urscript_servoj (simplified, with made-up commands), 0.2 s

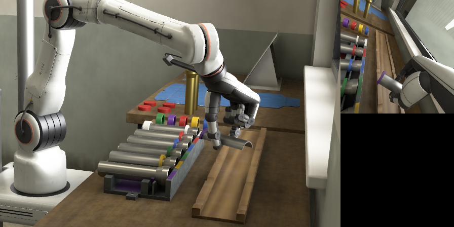R joints 22 10 92 15 87 -113, 597 -61 109, 1 3 -100, 56 83 3, 21, tips 22 37 176, 22 95 177, 9 64 89, -15 60 80, -31 59 73. Torso joints 342. Camera 750 -1450 495, -20 95 -23, 97 22 5
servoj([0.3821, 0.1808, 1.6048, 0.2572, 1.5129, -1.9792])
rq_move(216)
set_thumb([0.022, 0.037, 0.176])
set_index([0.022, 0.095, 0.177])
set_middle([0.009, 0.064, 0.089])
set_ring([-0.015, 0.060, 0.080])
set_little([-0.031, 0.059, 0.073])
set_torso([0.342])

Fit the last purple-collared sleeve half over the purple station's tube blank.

servoj([0.3881, 0.1131, 1.6783, 0.2990, 1.3943, -1.8380])
rq_move(244)
set_thumb([0.023, 0.050, 0.173])
set_index([0.023, 0.082, 0.174])
set_ring([-0.015, 0.061, 0.079])
set_little([-0.030, 0.059, 0.073])
